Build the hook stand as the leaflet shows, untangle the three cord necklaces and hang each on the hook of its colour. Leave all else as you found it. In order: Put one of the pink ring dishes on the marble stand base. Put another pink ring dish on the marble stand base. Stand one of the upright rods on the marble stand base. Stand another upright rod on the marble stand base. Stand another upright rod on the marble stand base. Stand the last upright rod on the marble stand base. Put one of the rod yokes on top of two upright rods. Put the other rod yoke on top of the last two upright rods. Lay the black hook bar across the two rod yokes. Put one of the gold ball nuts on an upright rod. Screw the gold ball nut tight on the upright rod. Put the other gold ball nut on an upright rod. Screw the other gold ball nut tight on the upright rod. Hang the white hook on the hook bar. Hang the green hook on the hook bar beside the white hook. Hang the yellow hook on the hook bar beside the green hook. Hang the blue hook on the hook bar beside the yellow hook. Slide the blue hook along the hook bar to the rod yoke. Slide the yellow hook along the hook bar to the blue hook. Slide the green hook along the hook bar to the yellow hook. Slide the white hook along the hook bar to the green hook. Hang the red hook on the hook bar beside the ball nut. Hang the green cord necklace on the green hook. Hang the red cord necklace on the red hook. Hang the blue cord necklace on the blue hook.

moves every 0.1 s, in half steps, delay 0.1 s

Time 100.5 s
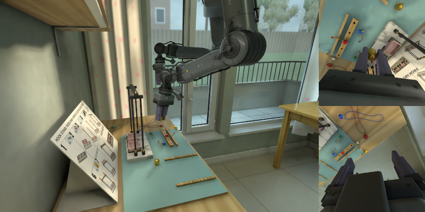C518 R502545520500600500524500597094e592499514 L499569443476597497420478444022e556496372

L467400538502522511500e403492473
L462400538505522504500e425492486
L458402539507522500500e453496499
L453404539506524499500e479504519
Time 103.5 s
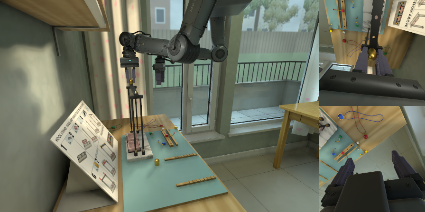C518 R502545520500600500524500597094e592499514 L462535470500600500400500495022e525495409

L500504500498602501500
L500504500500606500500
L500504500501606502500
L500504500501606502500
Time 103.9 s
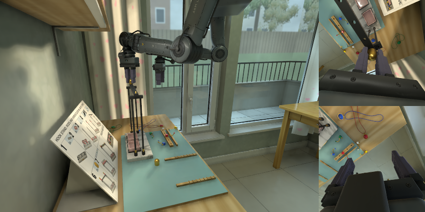C518 R502545520500600500524500597094e592499514 L462535470500600500420500559022e528496412

L500504500500606500500e511500507
L503504501500606500500
L502504499500606500500
L502504499500606500500
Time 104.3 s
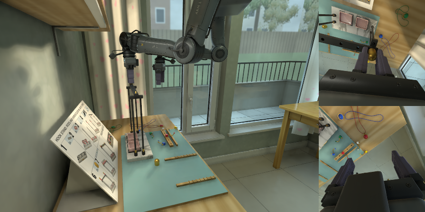C518 R502544520500600500524500597094e592499514 L461535470500600500496500600022e531496414

L502504499500606500500
L502504499500598500510
L502502499500564500509
L502500499500518500500
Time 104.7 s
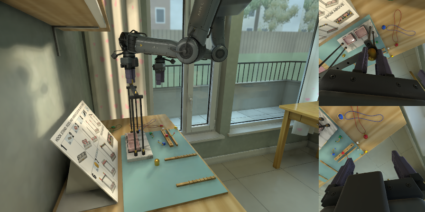C518 R502544520500600500524500597094e592499514 L462535470500600500558500582022e532495418

L502500499500460500500
L500498500500416500500
L499498498500396500500
L498498501500392500500
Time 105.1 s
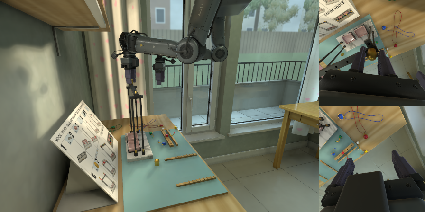C518 R502544520500600500524500597094e592499514 L462535470500600500510500599031e532496415

L498500501500392500500
L500500500500392500500e483500480
L500500500500392500500
L500500500500392500500
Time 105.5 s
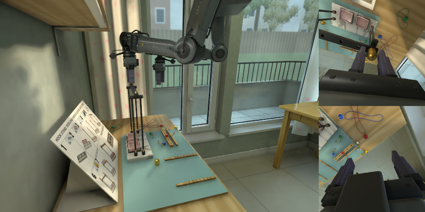C518 R502544520500600500524500597094e592499514 L462534470499600500434499575031e529496411

L500500500500392500500
L500500500500392500500
L500500500502392499500
L500500500502400499482
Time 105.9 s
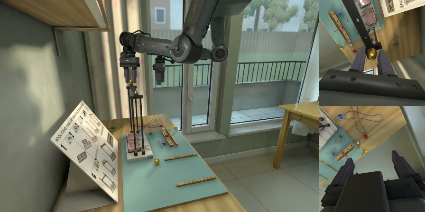C518 R502544520500600500524500597094e592499514 L462535470499600500401499512031e525495409

L500498500499438498500
L500500500499484498500
L500500500500540500500e502502499
L502500499500586500500
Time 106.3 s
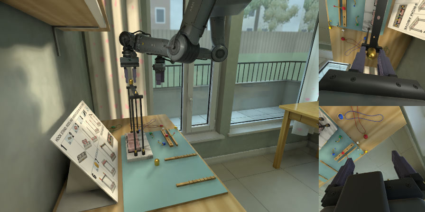C518 R502545520500600500524500597094e592499514 L462534470500600500401500487023e524495409

L500500500500606500500
L500500500500608500500
L500500500501608502500
L500500500500608500500
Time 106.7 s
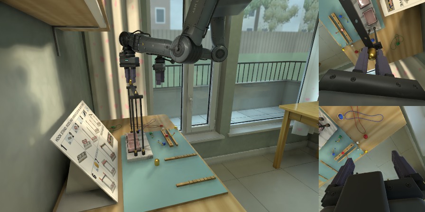C518 R502544520500600500524500597094e592499514 L462534470500600500417500555022e528496411

L500500500500608500500
L500500500500608500500
L500500500500608500500
L500500500500608500500
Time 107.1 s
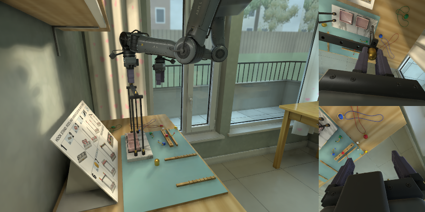C518 R502544520500600500524500597094e592499514 L462534470500600500484500599022e531496415

L500500500500608500500e506498510
L500500500500600500510
L500500500500564500509
L500500500500516500500
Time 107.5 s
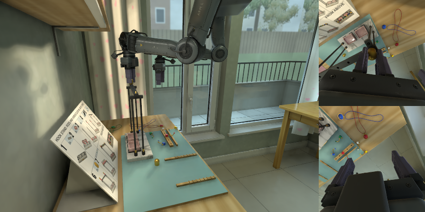C518 R502544520500600500524500597094e592499514 L462534470500600500559500581022e532495418

L500500500500458500500
L500500500500414500500
L500500500501396502500
L498500501501392502500
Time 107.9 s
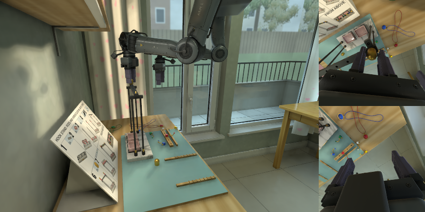C518 R502544520500600500524500597094e592499514 L462535470500600500521500598031e531496415

L499500498500390500500
L500498500499392498500
L500500500500392500500
L500500500500392500500
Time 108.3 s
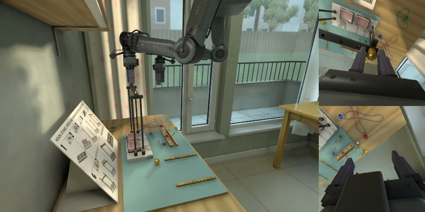C518 R502544520500600500524500597094e592499514 L462534470500600500434500575031e529496412

L500500500500392500500
L500500500500392500500
L500500500500394500500e475494489
L500500500500400500482
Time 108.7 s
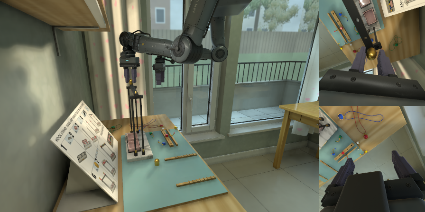C518 R502544520500600500524500597094e592499514 L462534470500600500400500502031e525495409

L500498500500436500500
L502500499500476500500
L500500500
hold
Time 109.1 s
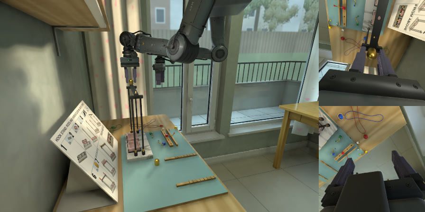C518 R502545520500600500524500597094e592499514 L462534470499600500404499473023e523495408

hold
hold
hold
hold
L500500500500544500500
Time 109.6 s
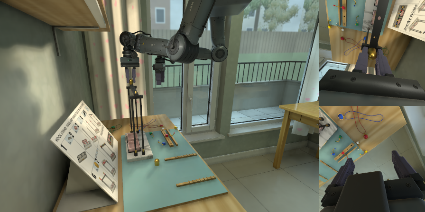C518 R502544520500600500524500597094e592499514 L462534470499600500404499473022e523495408

L500500500500590500500
L500500500500606500500
L500500500500606500500
L500500500500606500500
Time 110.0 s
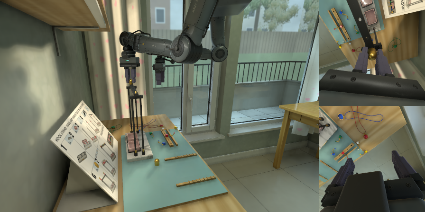C518 R502544520500600500524500597094e592499514 L462534470500600500411500545022e527496410

L500500500500606500500
L500500500500606500500
L500500500500606500500e509500511
L500500500500606500500
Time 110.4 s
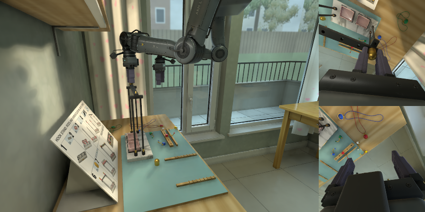C518 R502544520500600500524500597094e592499514 L462534470500600500481500598022e530496413

L500500500500606500500
L500500500500606500500
L500500500500598500510
L500500500500562500509
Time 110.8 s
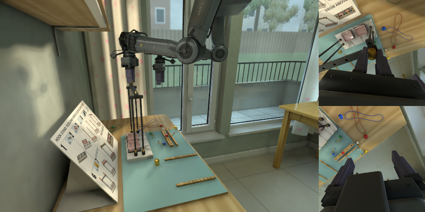C518 R502544520500600500524500597094e592499514 L462534470500600500553500585022e532495418

L500500500500516500500
L500500500500460500500
L500500500500414500500
L500500500500394500500
